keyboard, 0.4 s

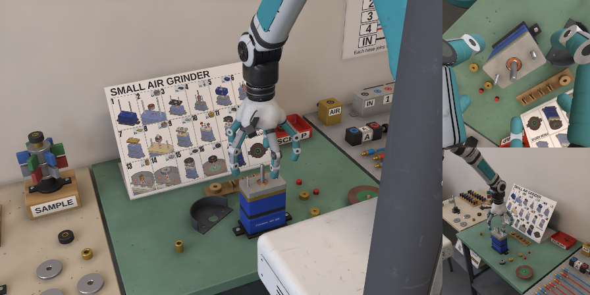R 58 584 890, 0 100 -3, -35 2 94, 116, tips 0 -66 146, 68 -22 147, 38 53 147, -39 53 146, -69 -22 146. Base. Camera 775, -3 53 85, 100 5 0

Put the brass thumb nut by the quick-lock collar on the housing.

> z4 thumb 0 -4 1 index 6 -2 -1 middle 3 3 1 ring -3 3 1 little -6 -1 -1
